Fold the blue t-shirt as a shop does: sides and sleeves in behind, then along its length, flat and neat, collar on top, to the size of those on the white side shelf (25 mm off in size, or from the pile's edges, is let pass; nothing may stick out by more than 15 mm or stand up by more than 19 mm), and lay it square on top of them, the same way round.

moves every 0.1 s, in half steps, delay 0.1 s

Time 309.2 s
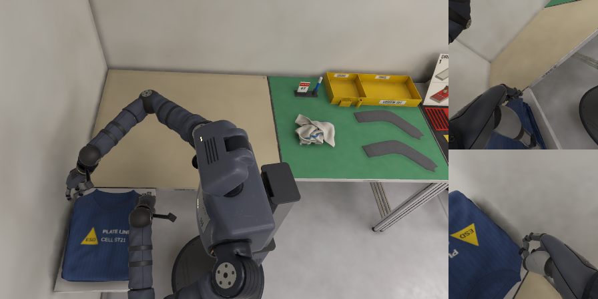C556 R391793391517598502405517473000t532578594i529610621m505540564r490537558l478538554e450739465 L454800374493600499502500400096t515512623i521394624m504394626r487393622l472395602e466770274

R503502483495478511500
R503500483495478511500
R503500483495476511500
R505502482495474511500
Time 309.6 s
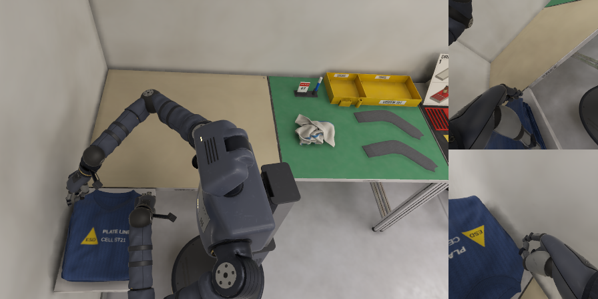C556 R391794387509600501410509457000t532578594i529610621m505540564r490537558l478538554e451739466 L454800374493600499502500400096t515512623i521394624m504394626r487393622l472395602e466770274

R504502481495474511500
R504502481495476511500
R504502481495474511500
R504504481494474509500
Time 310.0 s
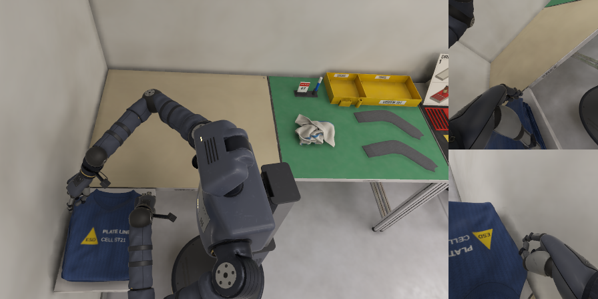C556 R392794382500600498422499438000t532578594i529610621m505540564r490537558l478538554e453740467 L454800374494600499502500400096t515512623i521394624m504394626r487393622l472395602e466770274

R502504482491474508500
R502504482488474508500
R499504481487474506500
R499506481488476504500
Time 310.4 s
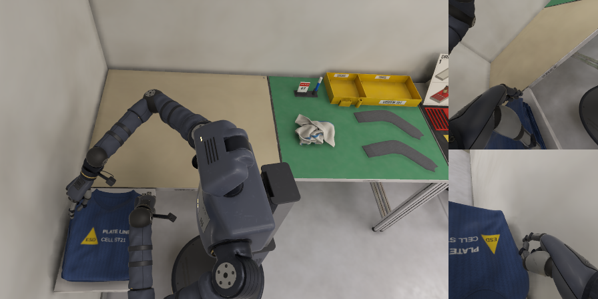C556 R392795378495600492434491425000t532578594i529610621m505540564r490537558l478538554e453741467 L454800374493600499502500400096t515512623i521394624m504394626r487393622l472395602e466770274

R499506481488476504500
R498506480487476506500e494502495
R496508481487476506500
R495506482489476505500
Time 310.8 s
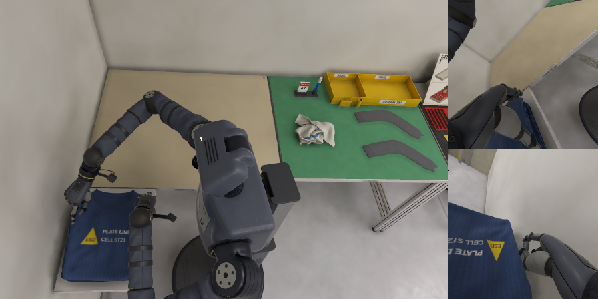C556 R392796373493598482450481416000t532578594i529610621m505540564r490537558l478538554e453742466 L454800374493600499502500400096t515512623i521394624m504394626r487393622l472395602e466770274

R495508482489478505500
R496508481490478507500
R496508481492478506500
R495508482491480504500
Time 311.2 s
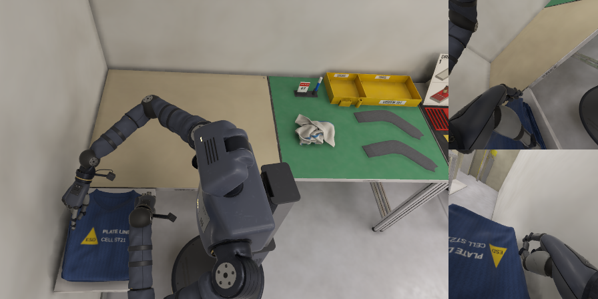C556 R390798368493596472469471410000t532578594i529610621m505540564r490537558l478538554e451747462 L454800374493600499502500400096t515512623i521394624m504394626r487393622l472395602e466770274

R496508483491480504500
R495506486491482504500
R495508486493484505500
R495508486493484505500
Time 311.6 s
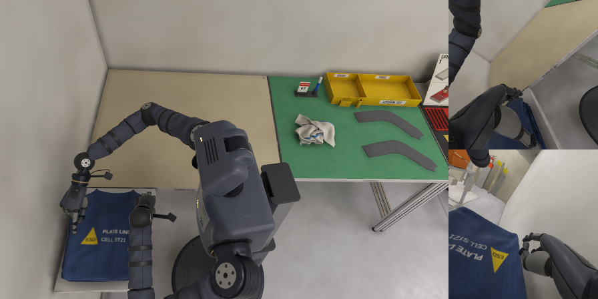C556 R389799365495593465481465408000t532578594i529610621m505540564r490537558l478538554e450752459 L454800374493600499502500400096t515512623i521394624m504394626r487393622l472395602e466770274

R497506485492486503500
R498504489494490502500
R498502494497494502500
hold
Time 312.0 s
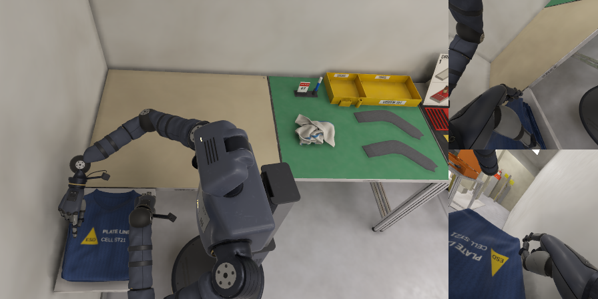C556 R389801362497591460492460409000t532578594i529610621m505540564r490537558l478538554e448756454 L454800374493600499502500400096t515512623i521394624m504394626r487393622l472395602e466770274

hold
hold
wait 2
R500502500502500499500
hold
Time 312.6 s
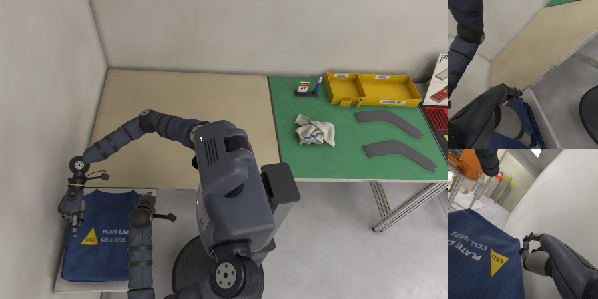C556 R388801362497591459493459409000t532578594i529610621m505540564r490537558l478538554e448756454 L454800374494600499502500400096t515512623i521394624m504394626r487393622l472395602e466770274

R500500500
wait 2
Rt502500500i500502500m500500501
Rt510505498i500511495m500497515r500498504l500499501
Rt518512494i499520488m499520551r499503534l500498517
Rt520519487i498523484m499576557r496542561l493518544
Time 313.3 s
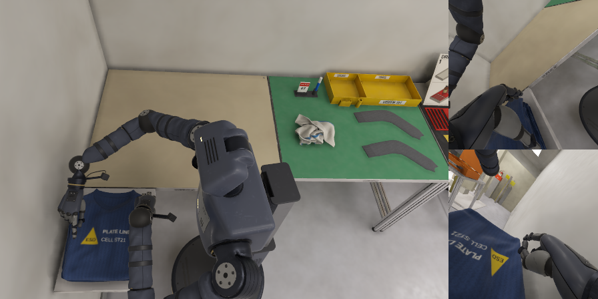C556 R388801362497591460493460409000t539581594i529617618m505537574r490536562l478537556e448756454 L454800374493600499502500400096t515512623i521394624m504394626r487393622l472395602e466770274

Rt514521481i498521482m499611521r493601539l483565542
Rt506516482m500591486r493603503l479584512
Rt499507491i499507493l488562489
Rt498502499i500503497m500512489r499519484l498526484
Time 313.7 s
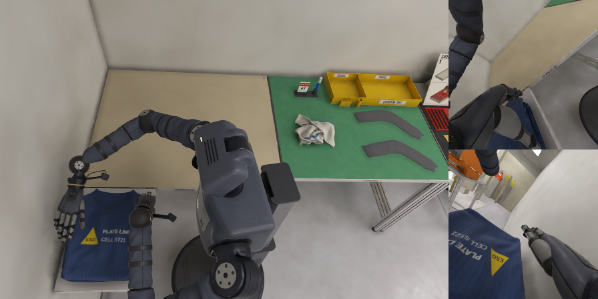C556 R388801362497591460493460409026t558603574i527642599m504647609r483635608l459608598e448756454 L454800374493600499502500400096t515512623i521394624m504394626r487393622l472395602e466770274

Rr500505494l502508492
R501504504r500500499
R501512509498500501500t501500500r500499500
R501518512496500501500t500500499
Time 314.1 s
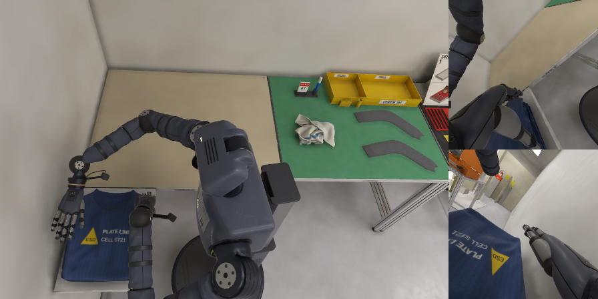C556 R388802362497591460493459409030t556604574i527644597m504653602r483641602l460622586e448756454 L454800374493600499502500400096t515512623i521394624m504394626r487393622l472395602e466770274

R500522514496500501500t500500499r500504495
R501524516496500501500t499500500
R501526516496500501500t498501501
R504532517496500501500
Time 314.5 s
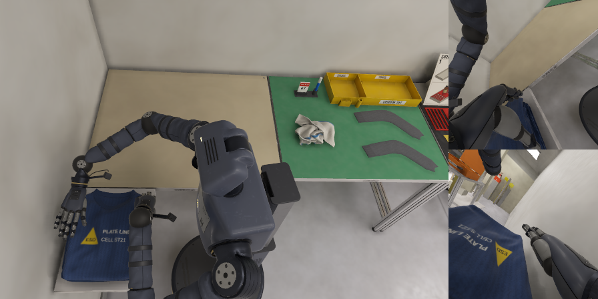C556 R388807366496590456493456410030t557604574i527644597m504653602r483641602l460623585e451759454 L454800374493600499502500400096t515512623i521394624m504394626r487393622l472395602e466770274

R503532515493500500500e509514499
R500534514
R499536513496500501500
R501534509494500502500
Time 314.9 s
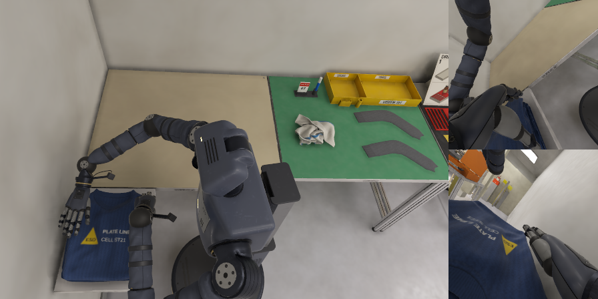C556 R389814369496588453493452412030t555604574i527644597m504653602r483641602l460623585e453763454 L454800374493600499502500400096t515512623i521394624m504394626r487393622l472395602e466770274

R502534503496500501500
R499534503
R499532503
R501530502
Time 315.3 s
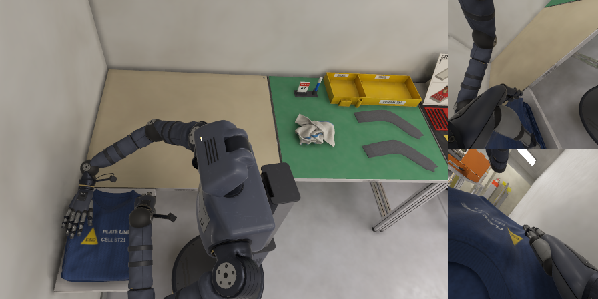C556 R389821370496587450493450414030t555604574i527644597m504653602r483641602l460623585e455767451 L454800374493600499502500400096t515512623i521394624m504394626r487393622l472395602e466770274

R501530502500500500500
R500526500
R500522500
R500514500
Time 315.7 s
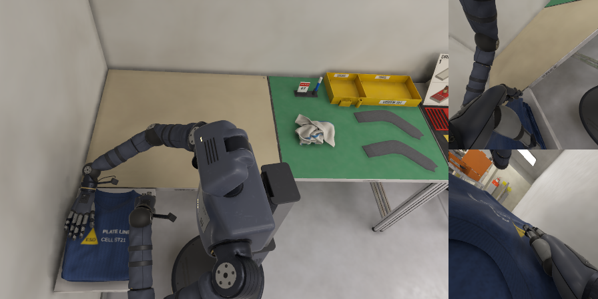C556 R389828370496586450493450414030t555604574i527644597m504653602r483642602l460623585e455770448 L454800374493600499502500400096t515512623i521394624m504394626r487393622l472395602e466770274

R500506500
hold
hold
R500500500
R500506500
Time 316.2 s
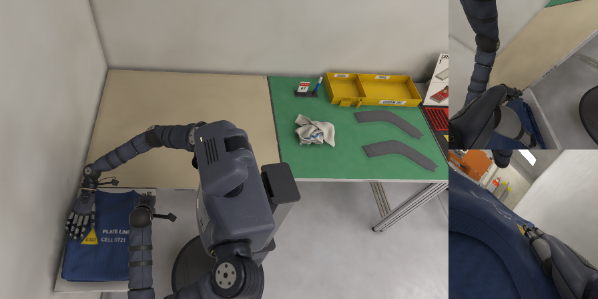C556 R389829370496587450493450414030t555604574i527644597m504653602r483642602l460623585e455771447 L454800374493600499502500400096t515512623i521394624m504394626r487393622l472395602e466770274

R500512500
R502514499
R502512499r499504495
R500514500r500500499
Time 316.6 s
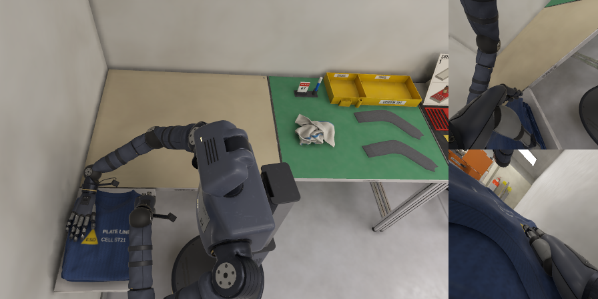C556 R389831370496586450493450414030t555604574i527644597m504653602r483642601l460623585e455772446 L454800374493600499502500400096t515512623i521394624m504394626r487393622l472395602e466770274

R499514498r500500498
R502516499r500501497
R502516499r499504493
R502516499r499501496
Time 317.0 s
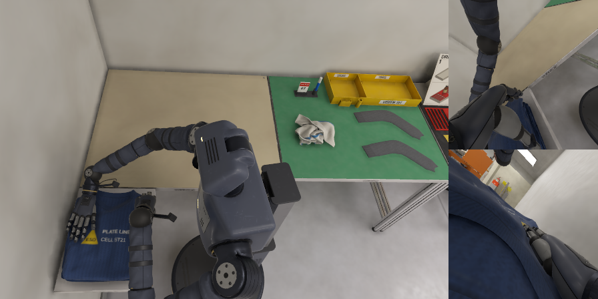C556 R389833370495586449493449414030t555604574i527644597m504654602r483643600l460623585e455773444 L455800374493600499502500400096t515512623i521394624m504394626r487393622l472395602e466770274

R502516499r499501495
R502516499m500499500r499502493
Rr499502495
Rr500501498
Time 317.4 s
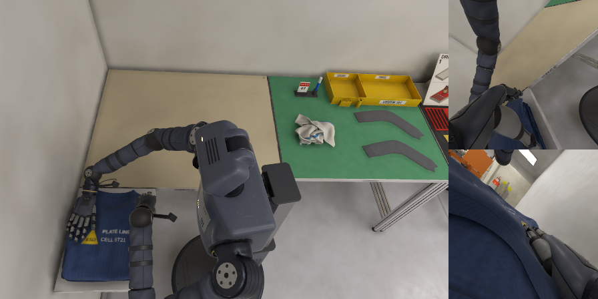C556 R389833370496586450493450414030t555604574i527644597m504654602r482646592l460623585e455773444 L455800374493600499502500400096t515512623i521394624m504394626r487393622l472395602e466770274

Ri500499500r500499504
R502516499r501498505
hold
Ri500500501r501498504
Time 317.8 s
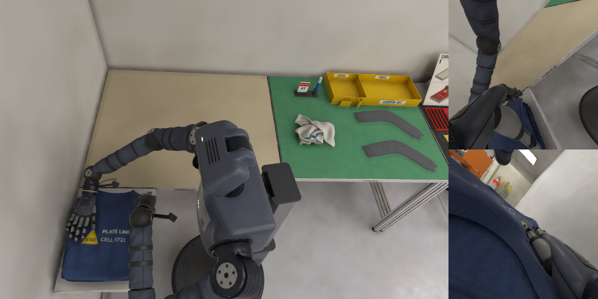C556 R389833370496587450493450414030t556604574i527643596m505654601r482646595l460623585e454773444 L455800374493600499502500400096t515512623i521394624m504394626r487393622l472395602e466770274

Rt500499500r500498504
Rm500499502
hold
Rm499499502
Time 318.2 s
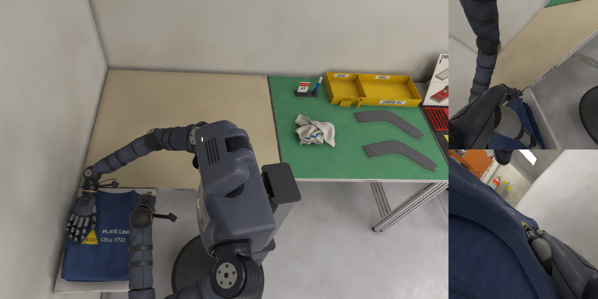C556 R388833370496587450493450414030t554604574i527644597m505654601r482645597l460623585e454773444 L455800374493600499502500400096t515512623i521394624m504394626r487393622l472395602e466770274

Rt501500501i499499501r500498502
hold
Rt502499501
hold
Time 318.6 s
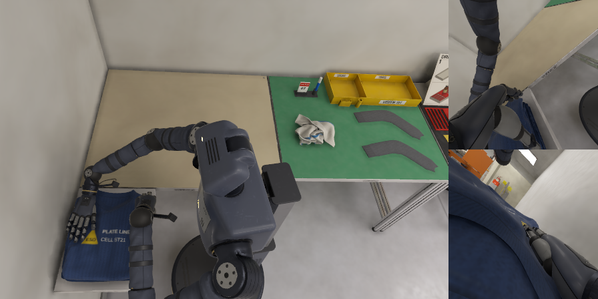C556 R389833370496587450493450414030t556604574i526643597m504653602r482645597l460623585e454773444 L455800374493600499502500400096t515512623i521394624m504394626r487393622l472395602e466770274

Ri500499500m500499501
hold
hold
Rt501500500m500499500
R503512501i501500501
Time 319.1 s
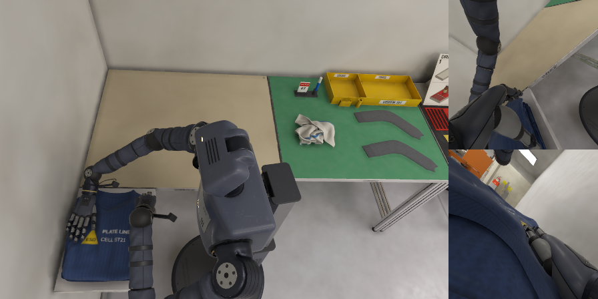C556 R389833370496587450493450414030t556604575i526643597m504653602r482645598l460623585e454773444 L455800374493600499502500400096t515512623i521394624m504394626r487393622l472395602e466770274

R503502501
R502490499
R502478499
R502468499m500501500
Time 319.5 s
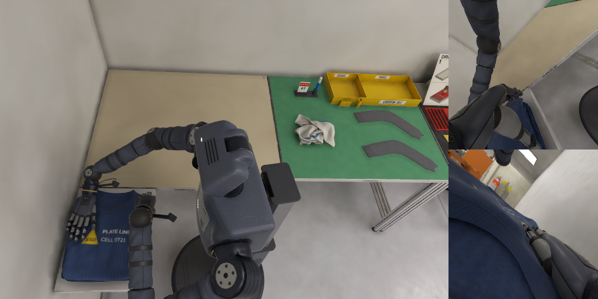C556 R389832370496587450493450414029t557604574i527643597m504652602r482644598l460623585e455773445 L454800374494600499502500400096t515512623i521394624m504394626r487393622l472395602e466770274

R501460497i500500499r500501499
R501458494502500499500t499500500
R502456489504500499500
R502456482504500499500e490472517
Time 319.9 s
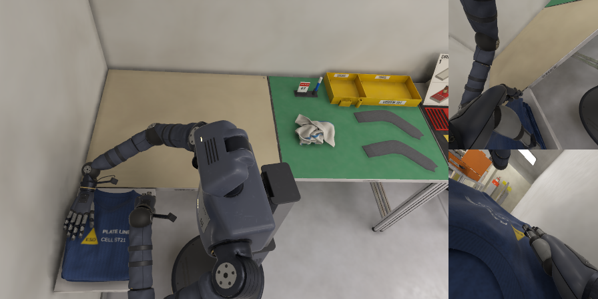C556 R389824369496587451493451413030t556604574i527643597m504654602r482644598l460623585e455770449 L454800374493600499502500400096t515512623i521394624m504394626r487393622l472395602e466770274

R503456473504500499500
R503462469504500499500
R503470466504500499500
R502478464504500499500
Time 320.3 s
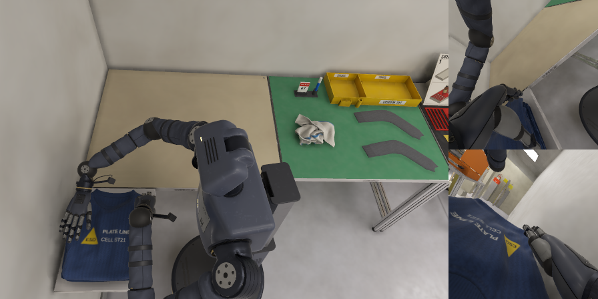C556 R390815364496589454493454411030t556604574i527643597m504654602r482645598l460623585e452764451 L454800374493600499502500400096t515512623i521394624m504394626r487393622l472395602e466770274

R502484464
R502490464
R502492464
R502494464
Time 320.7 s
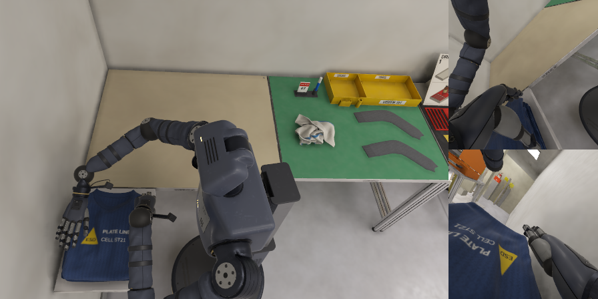C556 R390811356497590456493456410030t556604574i527643596m504654602r482645598l460623585e450763449 L454800374494600499502500400096t515512623i521394624m504394626r487393622l472395602e466770274

R502496467
R500498476
R501500487
hold
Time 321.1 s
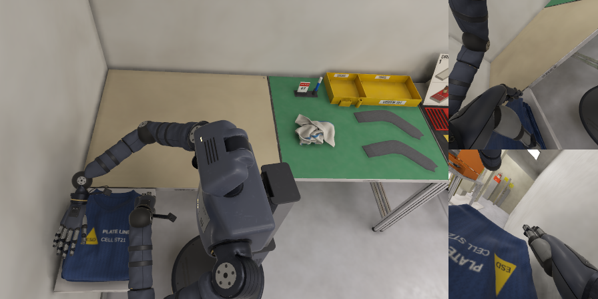C556 R390810350497590456493456411030t556604574i527643596m504654602r482645598l460623585e448764445 L454800374493600499502500400096t515512623i521394624m504394626r487393622l472395602e466770274

hold
R504504495
R507510485
R508516480
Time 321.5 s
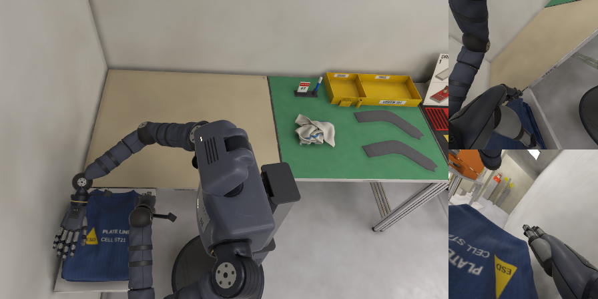C556 R391811348497590456493456411030t556604574i527643596m504654602r482645598l460623585e447764445 L454800374493600499502500400096t515512623i521394624m504394626r487393622l472395602e466770274

R508518480503500501500e494502487
R508520480e494502487
R507522483
R505526487
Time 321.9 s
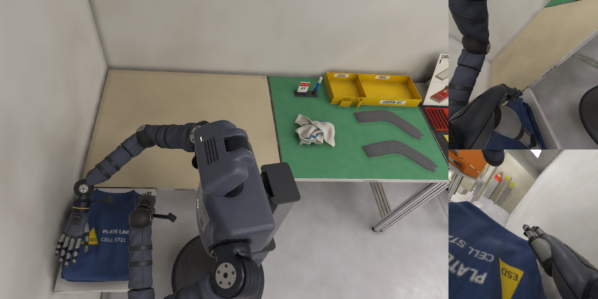C556 R393815344497590457493457410030t556604574i527643596m504654602r482645598l460623585e447765442 L454800374493600499502500400096t515512623i521394624m504394626r487393622l472395602e466770274

R503526491501500502500
R504528495
R503530498
R502528499
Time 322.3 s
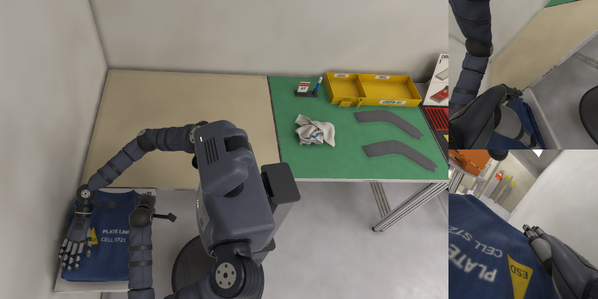C556 R394821342496590458493457410030t556604574i527643596m504654602r482645598l460623585e448768439 L454800374493600499502500400096t515512623i521394624m504394626r487393622l472395602e466770274

R502526499
R502526499
R502520499
R500512500
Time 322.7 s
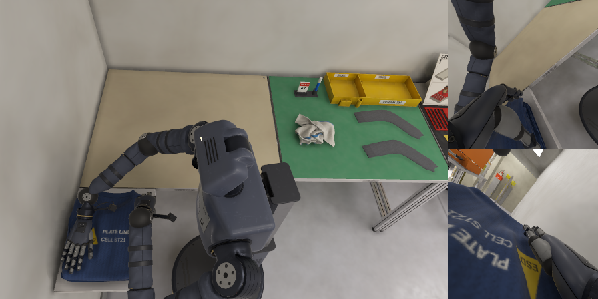C556 R394827342496590457493457410030t556604574i527643596m504654602r482645598l460623585e449772436 L454800374493600499502500400096t515512623i521394624m504394626r487393622l472395602e466770274

hold
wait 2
R500502500
R500506500
R500510500
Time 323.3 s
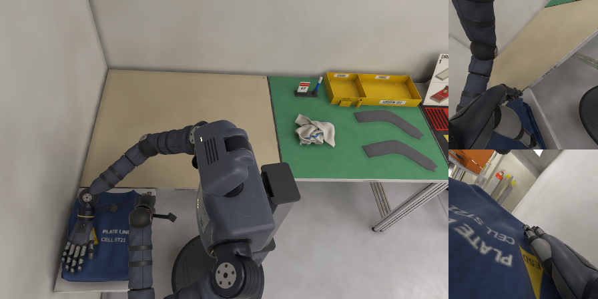C556 R394828342496590457493457410030t556604574i527643596m504654602r482645598l460623585e449772436 L454800374493600499502500400096t515512623i521394624m504394626r487393622l472395602e466770274

R500512500
R500512500
R501512502
R501514502
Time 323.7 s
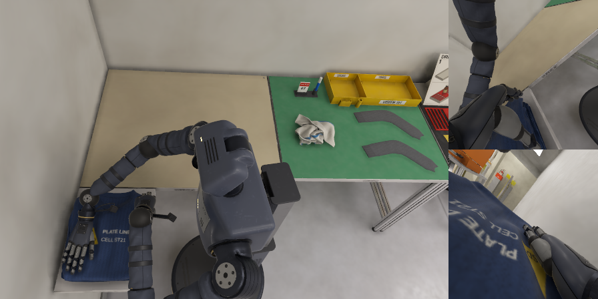C556 R394831342496590457493457410030t556604574i527643596m504654602r482645597l460623585e450774434 L454800374493600499502500400096t515512623i521394624m504394626r487393622l472395602e466770274

R500514500
R501514502
R501516502i499500502m500498502r500499501
R501516502
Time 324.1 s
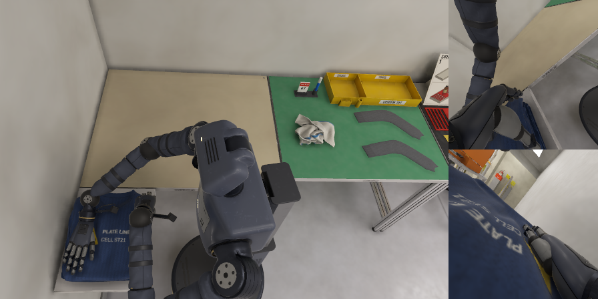C556 R394832342496590456493456410031t556604574i527644595m504655600r482646596l460623585e451775433 L455800374493600499502500400096t515512623i521394624m504394626r487393622l472395602e466770274

R501514502i499498503m500496503r500498502
R501514502m500496504r500497503
Rm500496505l500500501
Ri499497504m500496505
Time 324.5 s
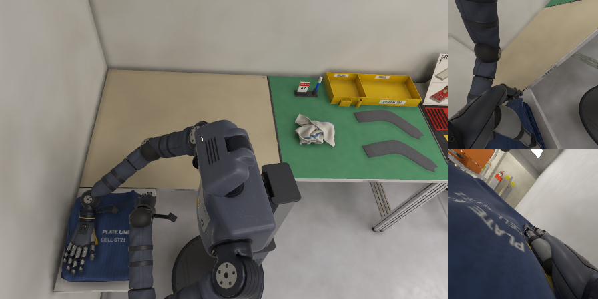C556 R394833342496590456493456411031t555604574i527645595m504655599r482646596l460623585e451776433 L455800374493600499502500400096t515512623i521394624m504394626r487393622l472395602e466770274

Rr501497504
R501516502i499496504m500495505l499500500
Ri500498502m500495506
Ri500498502r501496504l500500499
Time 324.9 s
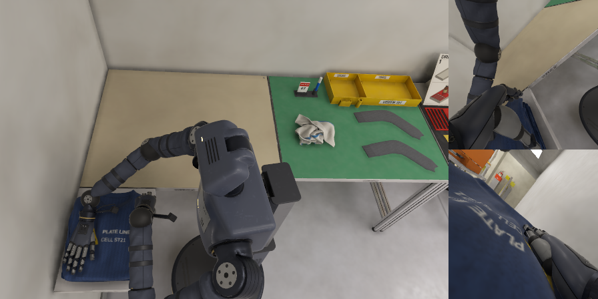C556 R394833342495589455493455411031t555604574i527645596m504654600r482646596l460624584e451776433 L455800374493600499502500400096t515512623i521394624m504394626r487393622l472395602e466770274

Ri500496504
hold
R502508503508500497500i499496504m500495506l501500499
R502496503i499496504l501500499
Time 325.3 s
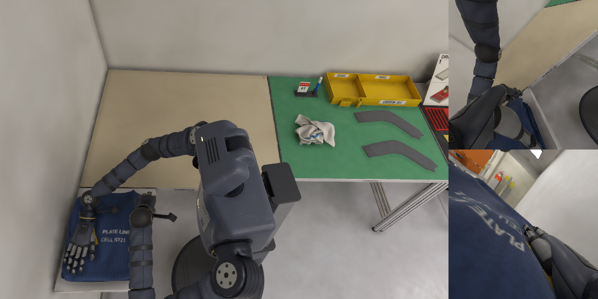C556 R394833342495589455493455411030t555604574i527644596m505654601r482645597l460623586e451776433 L455800374493600499502500400096t515512623i521394624m504394626r487393622l472395602e466770274

R501486502m499495506l500501497
R499478503506498498500r500498503l500501496
R499472503506498498500m500497503l500502495
R500468500505500497500i500502499m500499500r500501499l499502497
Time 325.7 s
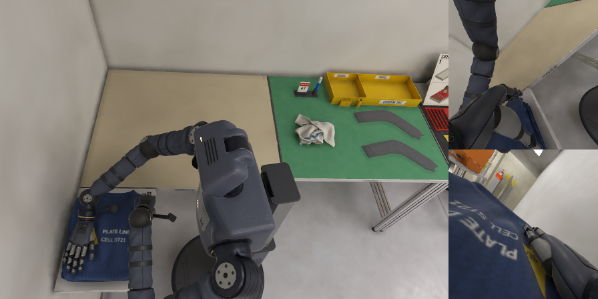C556 R394829342497591458493458409027t555604574i526640600m504650606r483642600l460622586e449772436 L454800374494600499502500400096t515512623i521394624m504394626r487393622l472395602e466770274

R501470504i501503498m500502497r500502497l500500501
R496474512i501502498m500504495
R497478524l500499502
R496484537m500502498
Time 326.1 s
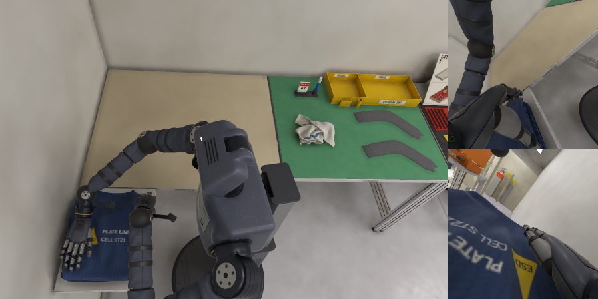C556 R394823344498592460492460409029t555604574i527643598m504651604r483644598l460623585e448770438 L454800374493600499502500400096t515512623i521394624m504394626r487393622l472395602e466770274

R495494542500500500500i500501499e507488527
R495504542
R495512535
R497520527
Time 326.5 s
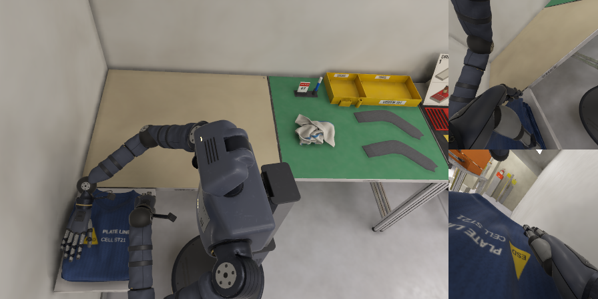C556 R392822352498592460492460409030t555604574i527644597m504653602r483644597l460623585e450767444 L454800374493600499502500400096t515512623i521394624m504394626r487393622l472395602e466770274

R497522517
R500524507
R501526502
R500524500
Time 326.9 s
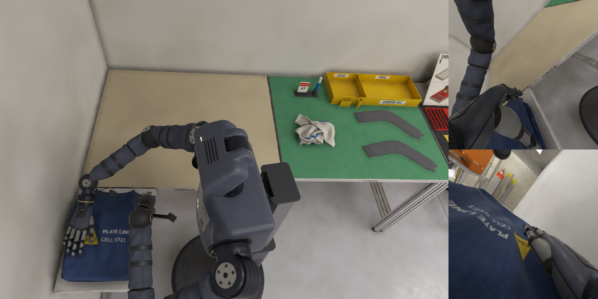C556 R392826356498592460492460409030t555604574i527644597m504653602r483644597l460623585e451769444 L454800374494600499502500400096t515512623i521394624m504394626r487393622l472395602e466770274

R500516500
hold
hold
hold
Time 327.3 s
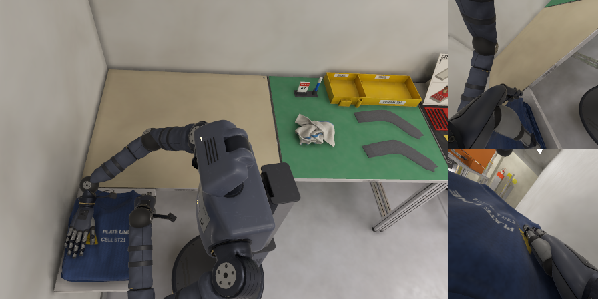C556 R392830357498592460492460409030t555604574i527644597m504653602r483645597l460623585e452771442 L454800374493600499502500400096t515512623i521394624m504394626r487393622l472395602e466770274

R500504500
R500510500r499500500
R500512500
R501512502
R501514502
